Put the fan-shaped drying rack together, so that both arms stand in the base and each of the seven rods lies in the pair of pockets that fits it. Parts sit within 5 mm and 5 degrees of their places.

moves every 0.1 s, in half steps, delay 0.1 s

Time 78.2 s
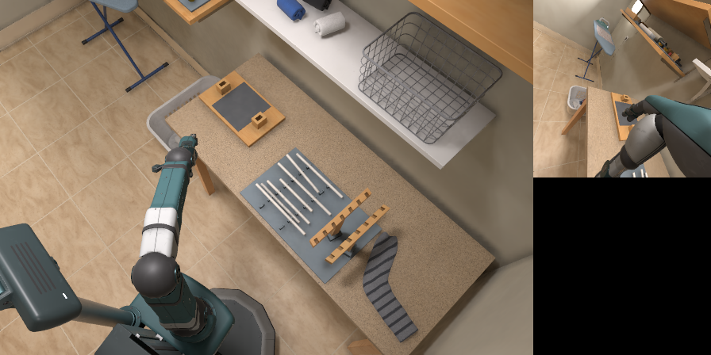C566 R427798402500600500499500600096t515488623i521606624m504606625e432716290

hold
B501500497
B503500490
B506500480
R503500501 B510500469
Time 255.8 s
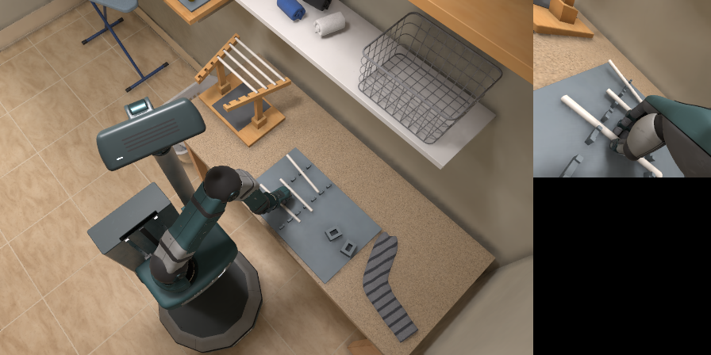C566 R502878392500600500576500565006t515535624i521556625m504557626e462741354

hold
hold
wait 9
Rt500504499i500498499m500498499
Rt501500500i500499500m500499500
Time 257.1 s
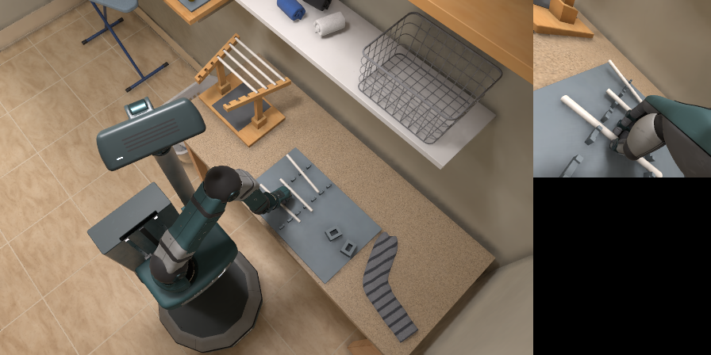C566 R502878392500600500576500565006t515535624i521555625m504557625e462741354

Rt500498500i500502500m500502500
Rt500496500i500504500m500505500
Rt500490500i500513500m500512500
Rt500483500i500519500m500517500
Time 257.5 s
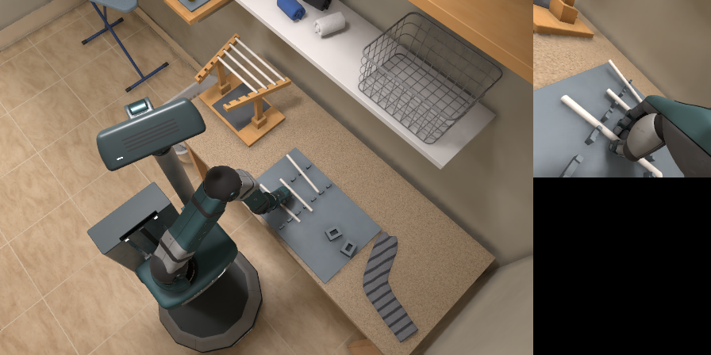C566 R502878392500600500576500565012t515532624i522558625m504560625e462741354

Rt500488500i500515500m500513500
Ri500508500
Rt500499500i500501500
hold
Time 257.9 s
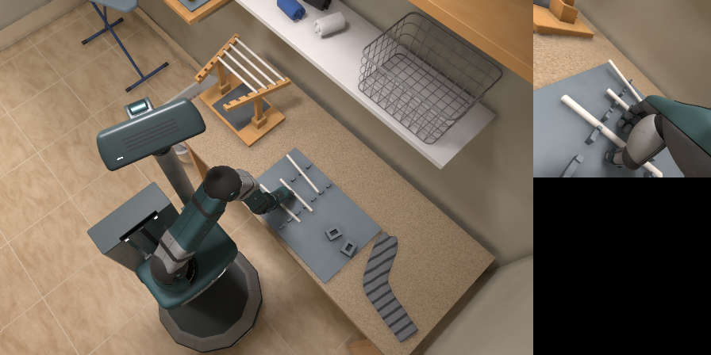C566 R502878392500600500576500565041t515519624i522574625m504575625e462741354

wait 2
R502496499
R502492499
R500486500
R500480500
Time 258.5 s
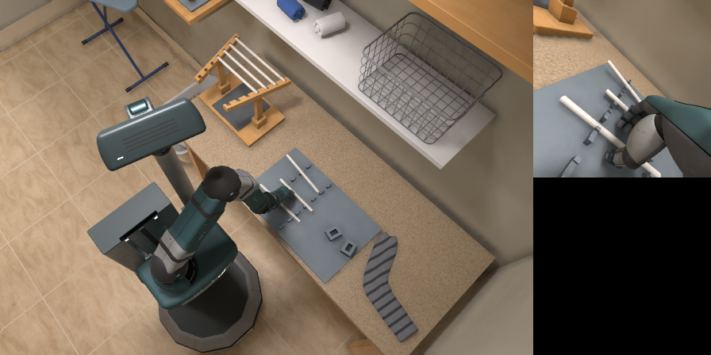C566 R502877392500600500576500565040t515519625i522574625m504575625e462741353

R500476500
R500474500
R500476500
R500478500
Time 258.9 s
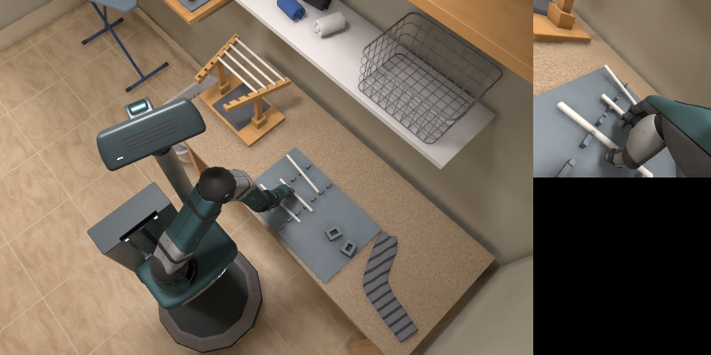C566 R502872392500600500576500565040t515519625i522574625m504575625e459737351

R499486498
R499494498
R500498500
hold
hold
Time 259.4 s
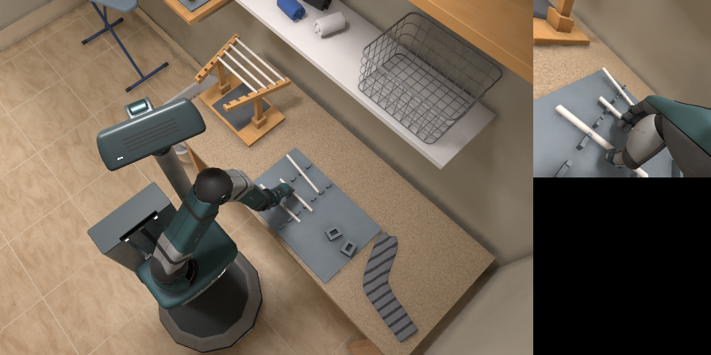C566 R502870392500600500576500565040t515519625i522574625m504575625e457735349

Rt500499500i499502500m500499500
Rt500493501i498510502m500491497
Rt500482501i496521501m501476479
Rt500473499i495526499m502470459
Rt501475498i496522497m502478458
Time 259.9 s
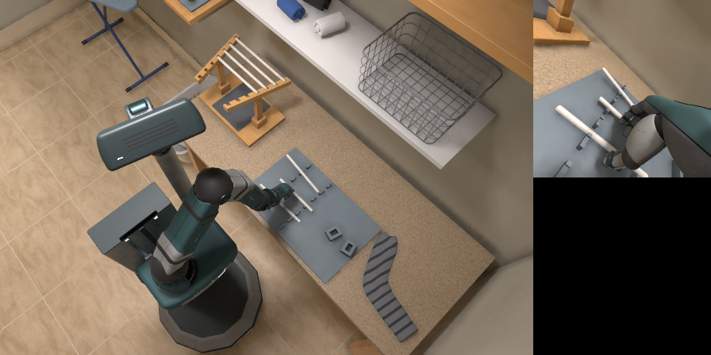C566 R502870392500600500576500565050t515508626i519589627m504558614e457735349

Rm501492473
Rt500493498i499505498m501500487
Rm500500494
Rm500500496
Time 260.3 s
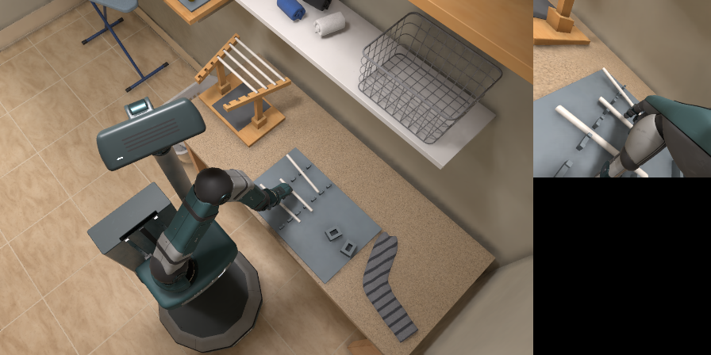C566 R502870392500600500576500565071t515488623i516605624m506544577e457735349

hold
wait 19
Rt500515501i499484501
Rt500517499i499481497
Rt500516497i500484495
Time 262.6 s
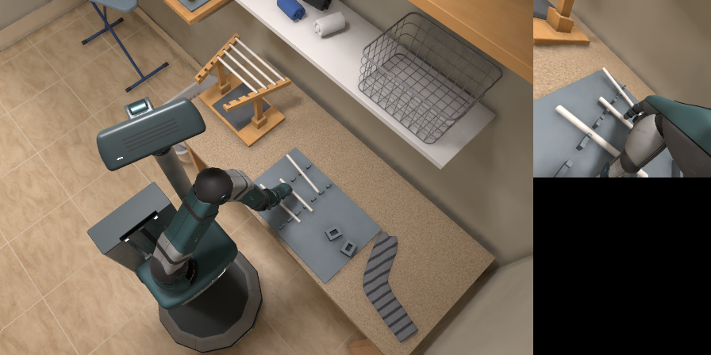C566 R502870392500600500576500565061t515495624i515597625m506543574e457735349

Rt500512490i501486483
Rt501512485i501489486
Rt501511486i501490489
Rt501511491i501490497
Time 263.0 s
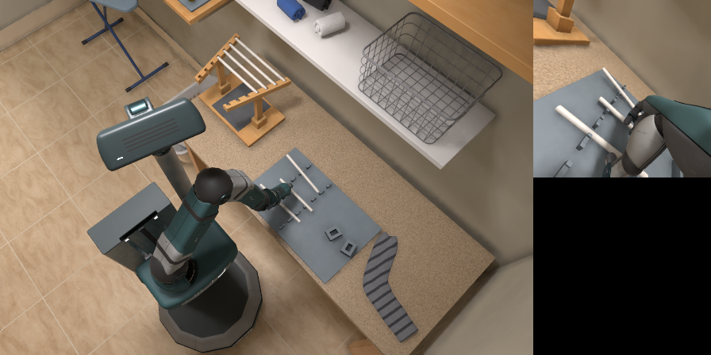C566 R502870392500600500576500565032t516513612i516577609m506543574e457735349

Rt501510497i501489500
Rt501511499i500495500
Rt501507500i500498500
Rt499498499i500499499m500500499
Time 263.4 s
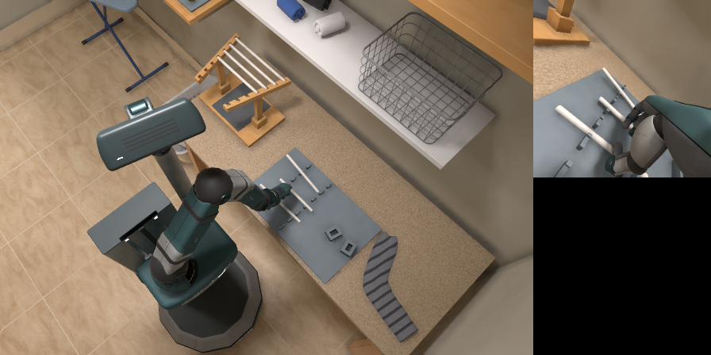C566 R502870392500600500576500565015t517525607i517568608m506543574e457735349

Rt499494500i500497500m501500500
Rt500500499
Rt501503500
hold
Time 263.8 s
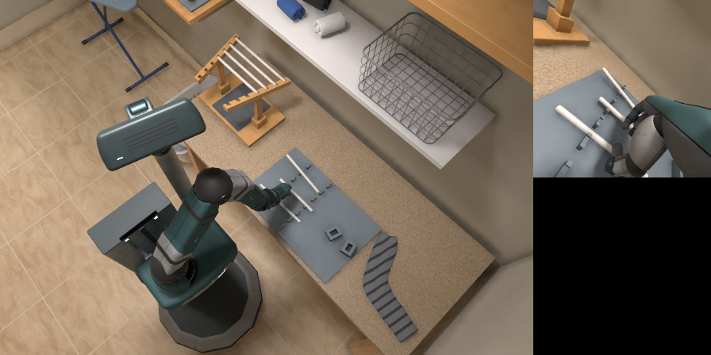C566 R502870392500600500576500565016t517524606i517566608m507543574e457735349

Rt501500500i500499500m499500500
Rt500502499i501497498m499500499
Rt499500500i500499500m499500500
Rt500503499i500498499m500500499
Rt500501501i499502501m500500501
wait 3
